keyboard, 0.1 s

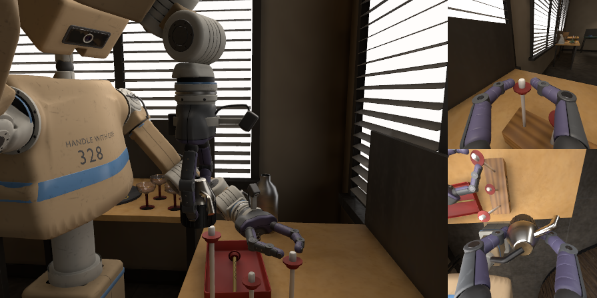R -39 165 482, 0 100 0, -19 0 -98, 42, tips 0 -29 145, 0 30 146. L 117 294 592, 44 9 -89, -90 1 -44, 26, tips 0 22 146, 0 -21 146. Base. Camera 1286, 0 17 99, 100 1 0

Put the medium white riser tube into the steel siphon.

R> x15 L> d1 s2 z3
